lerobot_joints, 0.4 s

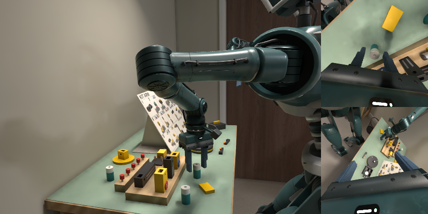R joints 93 76 -77 120 -43 78 -116, 327 -186 1077, -16 70 -70, 38 70 61, 110. L joints 95 50 -126 131 70 -64 58, 307 194 802, 0 0 -100, 45 89 1, 51. Torso joints 364. Base. Camera -75 899 1164, 59 -79 -18, -81 -59 -5
{"right_j1.pos": 93.4, "right_j2.pos": 76.1, "right_j3.pos": -77.1, "right_j4.pos": 120.4, "right_j5.pos": -42.7, "right_j6.pos": 77.8, "right_j7.pos": -115.5, "right_grip.pos": 100, "left_j1.pos": 95.2, "left_j2.pos": 50.2, "left_j3.pos": -125.8, "left_j4.pos": 131.1, "left_j5.pos": 70.1, "left_j6.pos": -64.5, "left_j7.pos": 57.6, "left_grip.pos": 46, "t1.pos": 364.4, "forward.pos": 0.0, "left.pos": 0.0, "turn_left.pos": 0.0}

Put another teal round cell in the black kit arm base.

{"right_j1.pos": 93.4, "right_j2.pos": 76.1, "right_j3.pos": -77.1, "right_j4.pos": 120.4, "right_j5.pos": -42.7, "right_j6.pos": 77.8, "right_j7.pos": -115.6, "right_grip.pos": 100, "left_j1.pos": 95.2, "left_j2.pos": 50.3, "left_j3.pos": -125.8, "left_j4.pos": 131.1, "left_j5.pos": 70.1, "left_j6.pos": -64.5, "left_j7.pos": 57.7, "left_grip.pos": 11, "t1.pos": 364.4, "forward.pos": 0.0, "left.pos": -0.3, "turn_left.pos": 0.0}
